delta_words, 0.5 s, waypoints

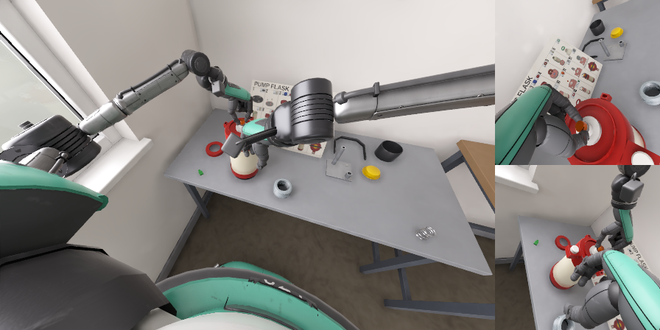R 10 316 269, -2 100 3, -47 -4 88, 34, tips 15 22 124, 24 71 125, 6 71 125, -10 40 66, -22 39 59. L -28 354 473, 1 100 -1, -90 1 -44, 5, tips 16 -33 124, 16 -61 125, 6 -45 63, -10 -43 56, -22 -42 51. Base. Head 19 48. Camera 1345, -2 79 62, 100 2 0

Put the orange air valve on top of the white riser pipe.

R right 0t500500500i500500500m500500500r500500500l500500500 L down 6 tipaway 0 close 5t501492498i501508498m500500500r500500500l501501500
